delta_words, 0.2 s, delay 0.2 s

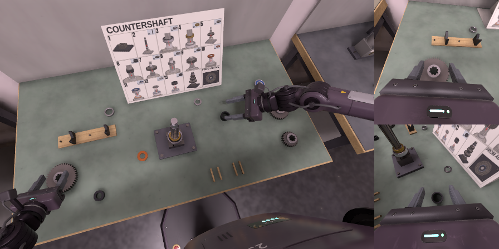R 194 654 310, -76 64 10, 14 0 99, 62. L -412 661 52, -15 64 75, 98 -1 20, 64. Base. Camera 1577, 4 94 35, 100 -5 0

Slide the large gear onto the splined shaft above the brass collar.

R right 0 open 10 L left 8 down 1 near 1 ccw 1 B500500500
